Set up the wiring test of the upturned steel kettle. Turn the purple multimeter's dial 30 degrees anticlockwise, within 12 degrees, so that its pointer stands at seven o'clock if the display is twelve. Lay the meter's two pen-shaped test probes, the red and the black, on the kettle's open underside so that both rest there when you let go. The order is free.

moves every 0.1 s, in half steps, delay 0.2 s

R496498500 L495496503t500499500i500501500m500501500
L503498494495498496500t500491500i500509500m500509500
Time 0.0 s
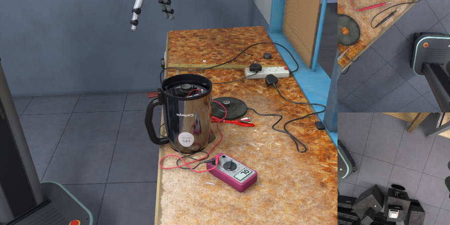C532 R403572362528596505532495405126t500425646i512574647m488574647e339550414 L479589531500600500428500430126t500575645i512426647m488426647e447516603

L518502475488496491500t500488500i500512500m500512500
L531506454481494483500t500489500i500511500m500511500
R498498501 L544508432474492476500t500492500i500511500m500511500
L550508419473490474500t500493500i500511500m500511500
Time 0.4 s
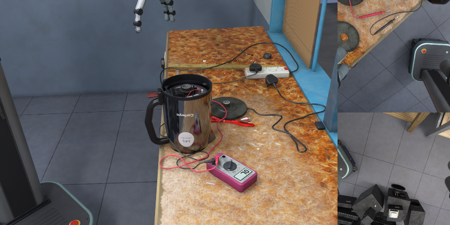C532 R402572362528596505532495405126t500425646i512574647m488574647e339550414 L482590527504600494430499429112t500565646i512436647m488436647e446520603

L549506411475490473500t500494500i500511500m500511500
L547504407479490473500t500494500i500511500m500511500
L545502406482488473500t500494500i500511500m500511500
L544502405485486474500t500493500i500511500m500511500
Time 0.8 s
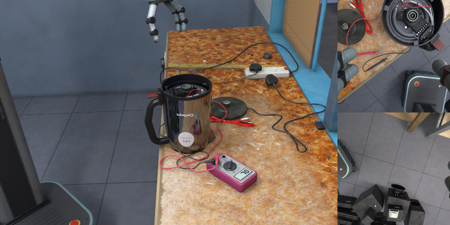C532 R403572362528596505532495405126t500425646i512574647m488574647e339550414 L494592508524594476435497424091t500557646i512449647m488449647e440548591

L544502402488486475500t500492500i500511500m500511500
L543504400494484478500t500491500i500512500m500512500
L542504398497484479500t500491500i500512500m500512500
L539504400500484481500t500491500i500512500m500512500
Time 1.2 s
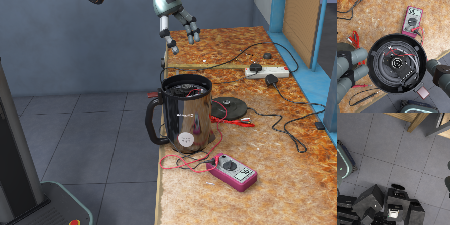C532 R402572362528596504532495405126t500425646i512574647m488574647e339550414 L505593487542586470442500418070t500548646i512462647m488462647e433567566

L537504402502484483500t500491500i500513500m500513500
L538502399502486483500t500489500i500512500m500512500
L541502399500486481500t500488500i500506500m500506500
L538500403500488481500t500487499i500504499m500504499
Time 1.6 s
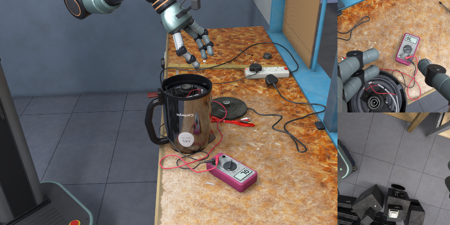C532 R402572362528596505532495405126t500425646i512574647m488574647e339550414 L515594465555580476453507412044t500538646i512476647m488476647e427570535

L535498410499492482500t500487499
L527496424497496483500t500493498i500507498m500507498
L516496449496498489500t500497500i500501500m500501500
L506496475t500494498i500504499m500504499
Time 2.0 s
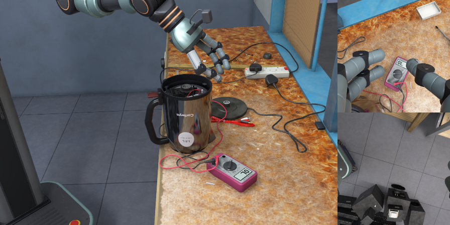C532 R402572362528596505532495405126t500425646i512574647m488574647e339550414 L523594443566572481460512409024t500522645i512482646m488482646e428561513

L501496495498500497500t500486495i500508497m500508497
L499498503t500499500i500501500m500501500
Lt500503502i500496501m500496501
Li500493502m500493502
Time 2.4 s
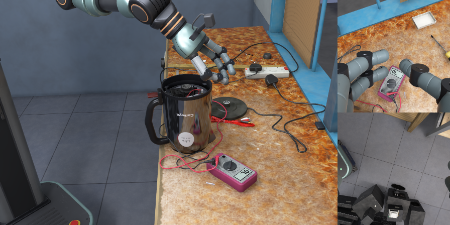C532 R402572362528596505532495405126t500425646i512574647m488574647e339550414 L525594438569569480461512409007t500513642i512488644m488488644e429556507

hold
Li500498501m500498501
L499496505
Lt500501500
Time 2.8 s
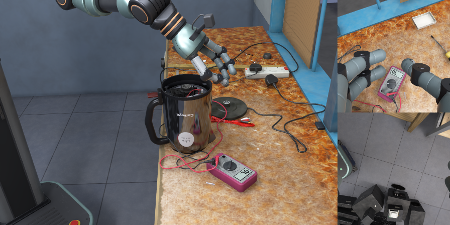C532 R402572362528596505532495405126t500425646i512574647m488574647e339550414 L525594438569569480461512409019t500518645i512482646m488482646e429556507

hold
hold
L499498503
R498504501e502502499 L499504503e504500495
R498514501e502512499 L498512504e504510495
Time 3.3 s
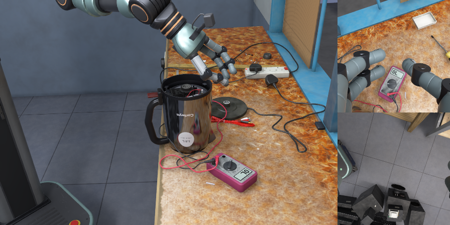C532 R402572362528596505532495405126t500425646i512574647m488574647e339550414 L525594438569569480461512409020t500519645i512482647m488482647e429556508

R498524504e502524499 L498524504e504520495
R498532504e502532499 L498532501e504528495
R498540501e502538499 L498540501e504532495
R498550501e500540500 L498548501e502536496
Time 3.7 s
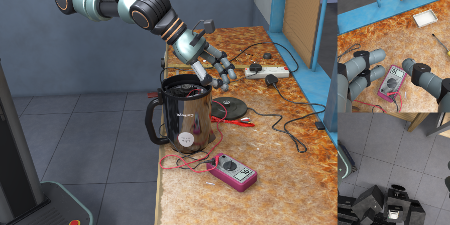C532 R402577362528596505532495405126t500425646i512574647m488574647e339553414 L525598438569569480461512409020t500519645i512482647m488482647e429559508

R498546501e502540499 L498544504e502536496
R499540503e502538499 L498538504e502534496
R498536504e503536498 L498536504e504534495
R498536504e502536499 L499536503e504532495
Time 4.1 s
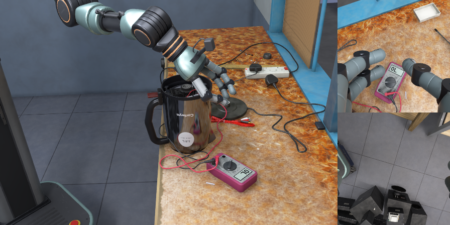C532 R402587362528596505532495405126t500425646i512574647m488574647e338562414 L525608438569569480461512409020t500519645i512482647m488482647e429568508

R498534501e503536498 L498536501e504532495
R498538501e503536498 L498536501e504534495
R498538501e503538498 L497536502e502536496
R498538504e502538499 L498536504e502534496
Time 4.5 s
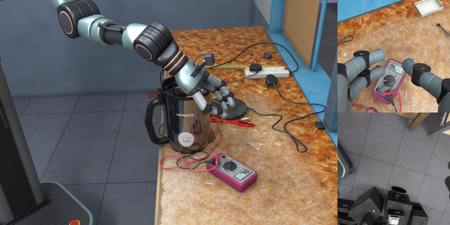C532 R402595362528596505532495405126t500425646i512574647m488574647e338571415 L525617438569569480461512409020t500519645i512482647m488482647e429577508

R498536504e502536499 L498538504e504534495
R499534503e503534498 L499534503e504532495
R499534503e503534498 L499536503e504532495
R498534501e503534498 L498534501e504532495
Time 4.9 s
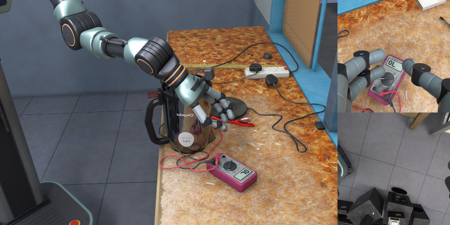C532 R402604362528596505532495405126t500425646i512574647m488574647e338580415 L525626438569569480461512409020t500519645i512482647m488482647e429586508

R498536501e503536498 L497536502e502534496
R498536501e502536499 L497534502e502534496
R499536503e502536499 L499534503e504534495
R498538504e502538499 L499536503e504534495
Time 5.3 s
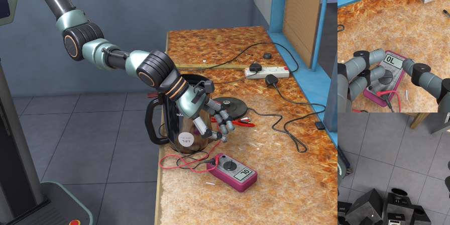C532 R402613362528596505532495405126t500425646i512574647m488574647e338588414 L525635438569569480461512409020t500519645i512482647m488482647e429594508

R499538503e502538499 L499538503e504536495
R498538501e503536498 L498538501e502536496
R498534501e503536498 L498536501e502536496
R497530502e502536496 L497530502e502536496
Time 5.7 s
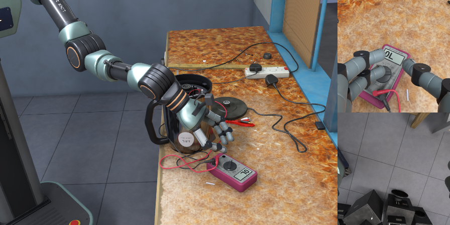C532 R402622362528596505532495405126t500425646i512574647m488574647e338597415 L525643438569569480461512409020t500519645i512482647m488482647e429603508

R499518503e505526497 L498518504e502528496
R499508503e503510498 L499508503e502510496
Le504498495
hold
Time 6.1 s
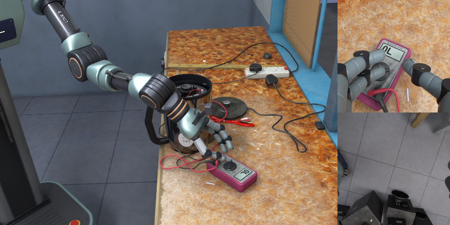C532 R402628362528596505532495405126t500425646i512574647m488574647e339605414 L525649438569569480461512409020t500519645i512482647m488482647e429611508

hold
L497500502
L498514501
R498498501 L497530499
L497538499
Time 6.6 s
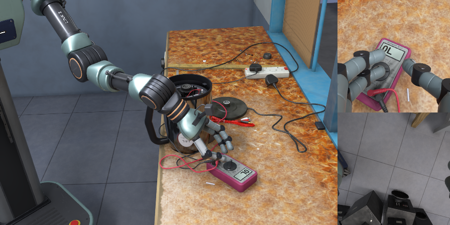C532 R402628362528596505532495405126t500425646i512574647m488574647e339605414 L525650438569569480461512409020t500519645i512482647m488482647e429612508

L498538501
L499530503
L499518503
L499514503
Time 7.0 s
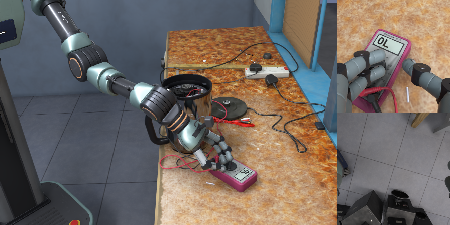C532 R402628362528596505532495405126t500425646i512574647m488574647e339605414 L525658438569569480461512409020t500519645i512482647m488482647e429611507

L499512503
L499506503501500502500
L497504502
hold
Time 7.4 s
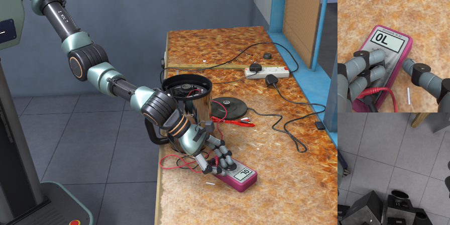C532 R402628362528596505532495405126t500425646i512574647m488574647e339605414 L525661438570569480461512409020t500519645i512482647m488482646e429611507

hold
L498502501
L501500497
L502500496
L502500496
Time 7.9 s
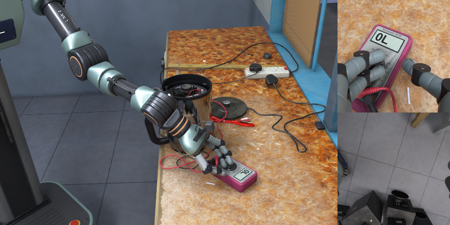C532 R402628362528596505532495405126t500425646i512574647m488574647e339605414 L525661438569570481461513409020t500519645i512482647m488482646e430610506

L501500497
L501500497
L503500498m500501500
L503500498
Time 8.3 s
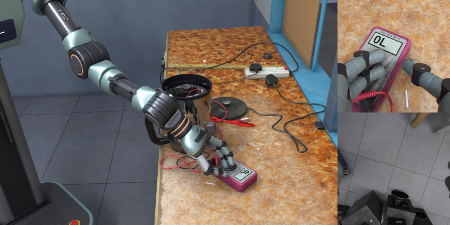C532 R402628362528596505532495405126t500425646i512574647m488574647e339605414 L526661437569570481461513409020t500519645i512482647m488481647e431608505

Lm500502500
hold
hold
hold
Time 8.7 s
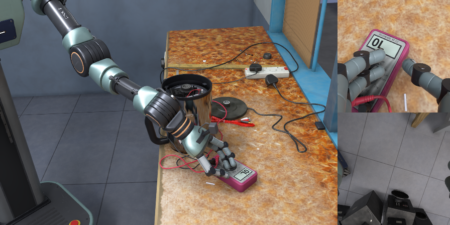C532 R402628362528596505532495405126t500425646i512574647m488574647e339605414 L527661436569570481461513409020t500519645i512482647m488482647e432606504

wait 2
R499494503 L498496504m500499500
R499486503e502486499 L498486504e502482496
R499474503e502472499 L499472503m500498500e504466495
R498462501e502460499 L499458503m500499500e504456495
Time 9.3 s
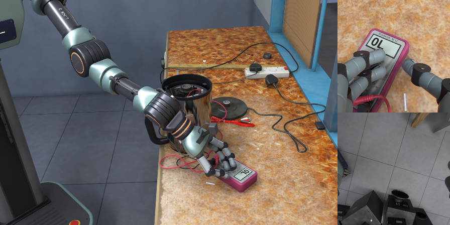C532 R402627362528596505532495405126t500425646i512574647m488574647e339605414 L527661436569570481461513409019t500519645i512482647m488483647e432606504

R497452502e503454498 L498450504e501456497
R497448502e503452498 L497448502e501456497
R499452503e503454498 L497450502e501456497
R499456503e503456498 L497456502e502456496
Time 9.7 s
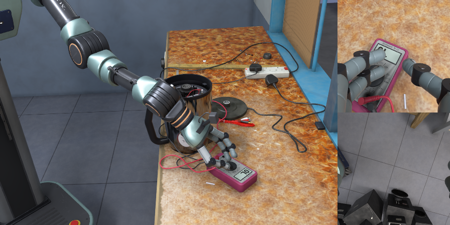C532 R402618362528596505532495405126t500425646i512574647m488574647e339598414 L527652436569570480461513409020t500519645i512482647m488482647e432599504

R499460503e502458499 L498460504e502454496
R498460501e502458499 L498460504e502454496
R498460501e502456499 L498458504e502454496
R498456501e502456499 L498456504e502452496
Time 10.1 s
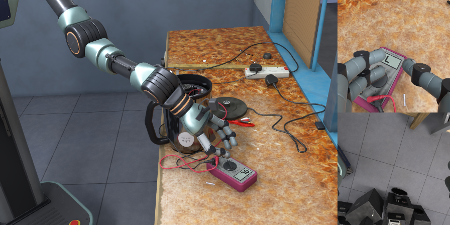C532 R402609362528596505532495405126t500425646i512574647m488574647e339589414 L527643436569570480461513409020t500519645i512482647m488482647e432591504

R499458503e502456499 L498456504e504452495
R499458503e502456499 L498456504e504452495
R499458503e502456499 L499456503e504450495
R498456504e502456499 L499456503e504452495
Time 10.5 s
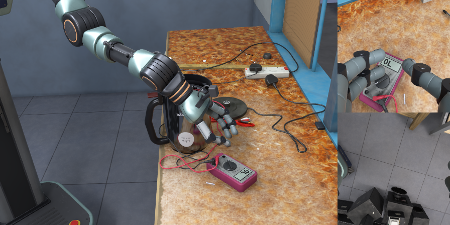C532 R402600362528596505532495405126t500425646i512574647m488574647e339580414 L527634436569570481461513409020t500519645i512482647m488482647e432582504

R498458504e502458499 L497458502e504452495
R498464501e502458499 L497462502e503452494
R498470501e500462500 L497470502e505450492
R498482501e500474500 L498480504e506462494
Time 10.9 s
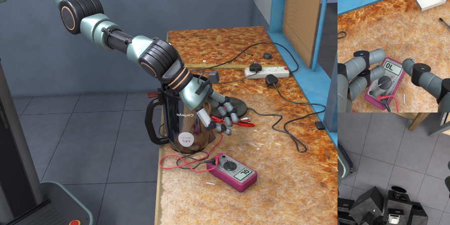C532 R402591362528596505532495405126t500425646i512574647m488574647e339571414 L527625436569570480461513409020t500519645i512482647m488482647e432573504

hold
hold
hold
hold
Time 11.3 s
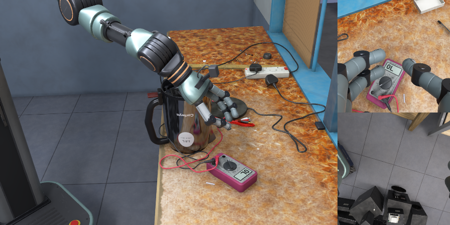C532 R402589362528596505532495405126t500425646i512574647m488574647e339566414 L527622436569570481461512409020t500519645i512482647m488482647e432566504

L498496504
R498496504 Lt500502501i500498501m500498501
Lt500514505i500486504m500486504
Lt500533506i500467505m500467505
Lt500549500i500453500m500453500
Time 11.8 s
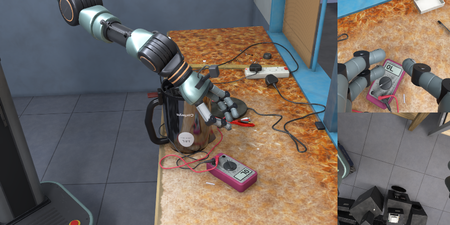C532 R402588362528596505532495405126t500425646i512574647m488574647e339566414 L527622436569570480461512409021t500519645i512482647m488482647e432566504

Lt500542496i500462497m500462497
Li500473494m500473494
Lt500511496i500487496m500487496
hold
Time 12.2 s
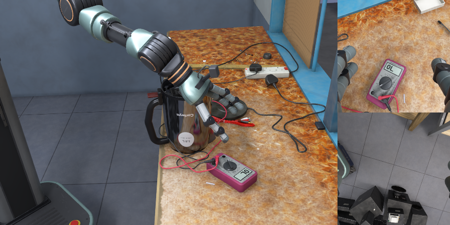C532 R402588362528596505532495405126t500425646i512574647m488574647e339566414 L527622436569570480461513409108t500565649i512439650m488439650e432566504

hold
L499492526506500503500t500493500i500507500m500508500
L501486548511504507500t500488500i500512500m500512500
L498482564513508511500t500488500i500512500m500512500
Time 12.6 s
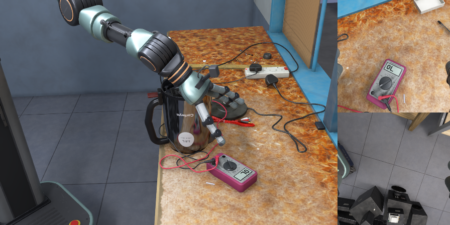C532 R402588362528596505532495405126t500425646i512574647m488574647e339566414 L527622436569570480461513409126t500575646i512427647m488427646e432566504

L493476571517512513500t500491500i500511500m500511500
L485474574518518515500t500493500i500511500m500511500
L481472574518522515500t500495500i500511500m500511500
L478472573517524513500t500494500i500511500m500511500
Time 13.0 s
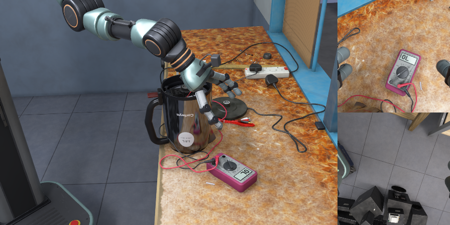C532 R402588362528596505532495405126t500425646i512574647m488574647e339566414 L527619448562577485455519413104t500562646i512440647m488441647e432573512

L477472572518524510500t500493500i500511497m500511496
L476476570517524509500t500492499i500511492m500512491
L473478572518526508500t500492500i500512487m500513486
L473482572518524508500t500491497i500512487m500512488
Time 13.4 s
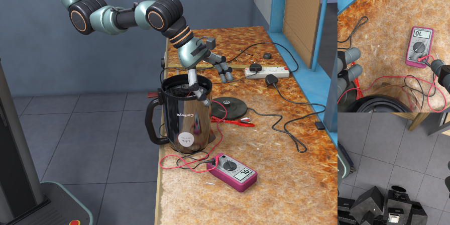C532 R402588362528596505532495405126t500425646i512574647m488574647e339566414 L522614464552584485439525425083t500555646i512454646m488454646e433580525

L474484571518524508500t500491494i500511491m500511492
L474488574520526507500t500491491i500510496m500510497
L474494574520524507500t500489487i500509499m500506499
L473500572521524508500t500489489i500506499m500505499
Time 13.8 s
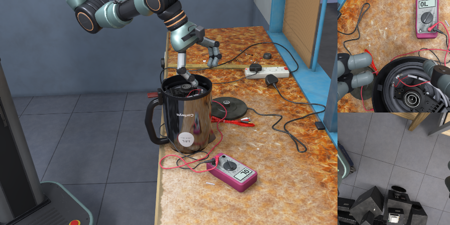C532 R402588362528596505532495405126t500425646i512574647m488574647e339566414 L516610479545588487424530442056t500543643i512470632m488470632e434583538

L472504570521524508500t500491493i500505500m500505500
L472512570519524509500t500493498i500504500
L471518568519524512500t500495500m500503500
L471524566519524512500t500494500
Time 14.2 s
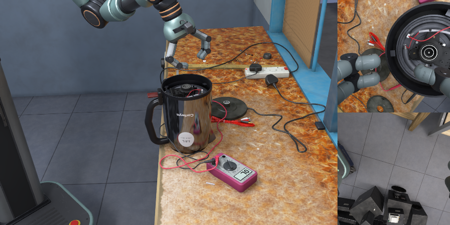C532 R402588362528596505532495405126t500425646i512574647m488574647e339566414 L510610495538592494413534463035t500530630i512478631m488478631e435583553

L472532563517524513500t500496499i500501499
L473540557513522513500t500494497i500503498m500504498
L473544553511522514500t500500499i500501500m500501500
L473548548509518516500t500497499i500503499m500504499
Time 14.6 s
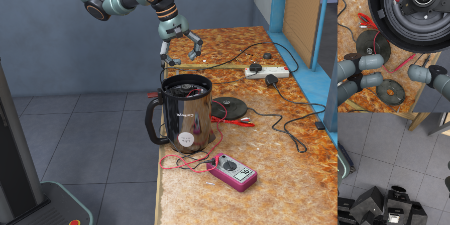C532 R402588362528596505532495405126t500425646i512574647m488574647e339566414 L504616509529596500406529484025t500524629i512481631m488480631e435581567

L474552546507516517500t500499502i500499501m500499501
L474558543505516516500
L477560539502514515500i500498501
L476562535501510513500
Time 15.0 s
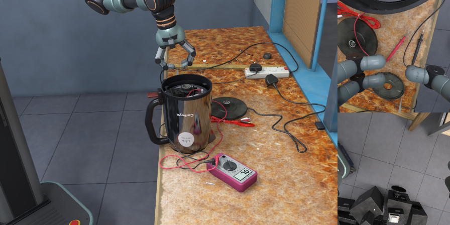C532 R402588362528596505532495405126t500425646i512574647m488574647e339566414 L498627520518598503402518501020t500521628i512483630m488483630e433579576

L477564532499508514500m500499500
L480566528498506513500
L482568525496504509500
L484570521495504508500
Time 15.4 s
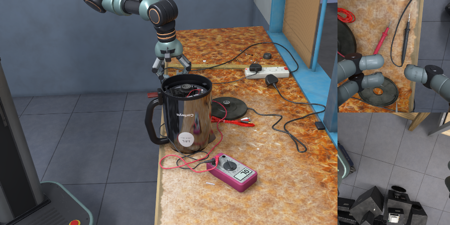C532 R402588362528596505532495405126t500425646i512574647m488574647e339566414 L493642528507600503401507509021t500520630i512481631m488482631e430579581

L487566517496502505500
L490554511
L494540506500500500500
L497520502500500500500
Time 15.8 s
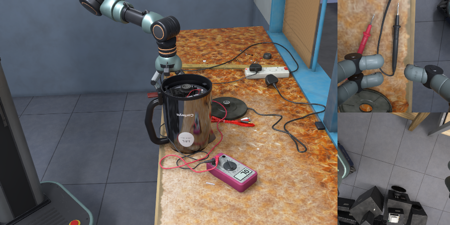C532 R403588362528596505532495405126t500425646i512574647m488574647e339566414 L490657533501600500401501512022t500520630i512481631m488481631e427582580

hold
hold
hold
hold
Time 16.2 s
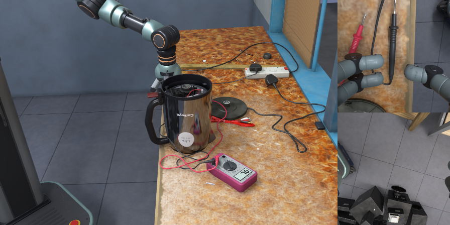C532 R403588362528596505532495405126t500425646i512574647m488574647e339566414 L489663533500600500401500512022t500520630i512481631m488481631e426584578

hold
hold
L499496498
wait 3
L498514501
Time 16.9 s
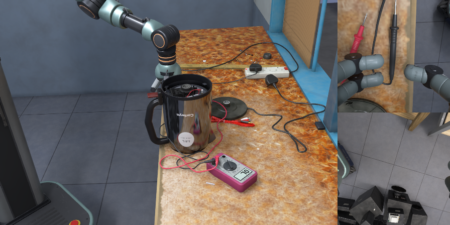C532 R402588362528596505532495405126t500425646i512574647m488574647e339566414 L489663533500600500401500512022t500520630i512481631m488481631e426584578

L499530503
L499536503500502500500
L499538503
L499530503
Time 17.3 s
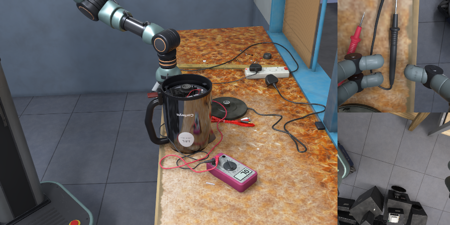C532 R402588362528596505532495405126t500425646i512574647m488574647e339566414 L490667533500600500401500512022t500520630i512481631m488481631e426585576

L498520501
L498516501
L497514499500500500500
L497508499
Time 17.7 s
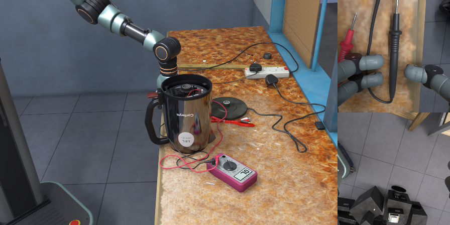C532 R403588362528596505532495405126t500425646i512574647m488574647e339566414 L490674534500600500401500512022t500520630i512481631m488481631e425586572

hold
hold
L498500501t500496500i500504500m500504500
Lt500495500i500505500m500505500
hold
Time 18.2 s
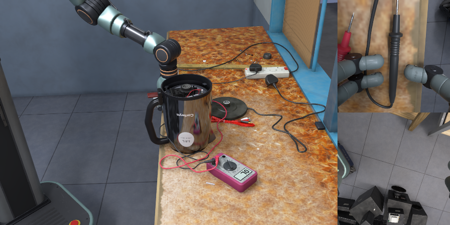C532 R402588362528596505532495405126t500425646i512574647m488574647e339566414 L490675533500600500401500513021t500520629i512481630m488481630e425586570

Lt500497500i500505500m500505500
Lt500497500i500505500m500505500
hold
Lt500497500i500505500m500505500
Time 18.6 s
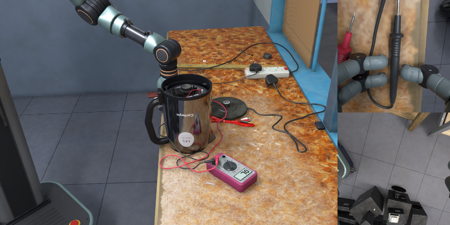C532 R402588362528596505532495405126t500425646i512574647m488574647e339566414 L490675533500600500401500513012t500515629i512486630m488486630e425586570

Lt500499500i500505500m500505500
Li500501500m500501500
L497498502t500495497i500504498m500503498
L497490502t500491495i500506496m500506496
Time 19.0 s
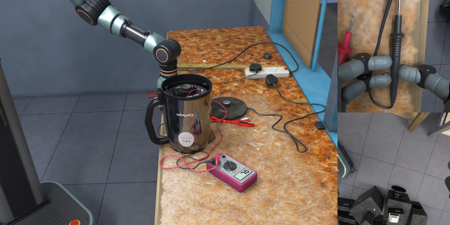C532 R402588362528596505532495405126t500425646i512574647m488574647e339566414 L490675533500600500401500513005t500513630i512490631m488491631e425586570

L497480502t500490495i500507496m500507496
L498468501500498500500i500507496
L502458499500494500500
L509440499500482500500
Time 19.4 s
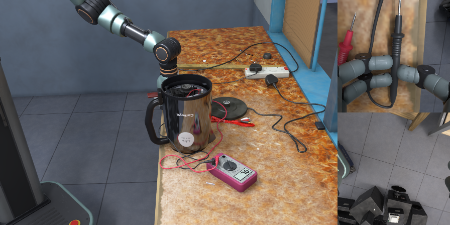C532 R403588362528596505532495405126t500425646i512574647m488574647e339566414 L490674534500600500401500513003t500512629i512491630m488491630e425586571

L515428498499468503500m500507496
L522424494498460501500
L529426490498456501500
L530428487498454501500
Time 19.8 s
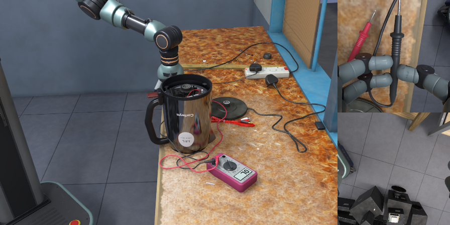C532 R402588362528596505532495405126t500425646i512574647m488574647e339566414 L492662533499600500400499499003t500511629i512491630m488491630e428583576

L532426483499456498500
L533420478499456498500
L534414471497454499500
L528416465497458499500
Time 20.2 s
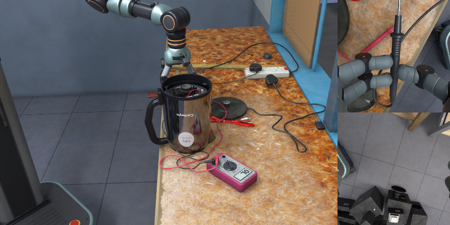C532 R403588362528596505532495405126t500425646i512574647m488574647e339566414 L499646530500600499406500466003t500511629i512491630m488491630e434578578

L525416455498460497500
L517426446498464497500
L509444444499470498500
L502462452500476500500
